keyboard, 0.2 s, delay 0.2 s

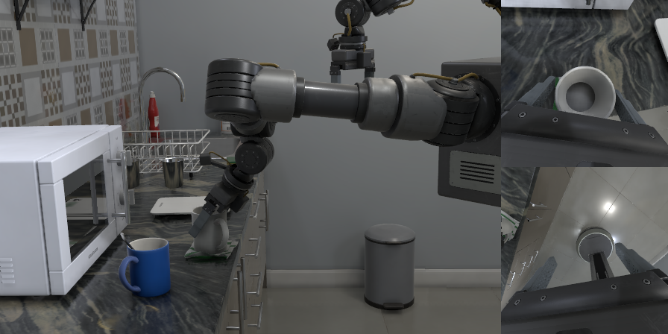R 249 161 1545, 0 100 0, 76 0 65, 110. L -114 416 1360, -55 80 24, 39 0 92, 104. Camera 482, -1 21 98, 100 3 0

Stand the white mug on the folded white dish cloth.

L> d8 r17 s3
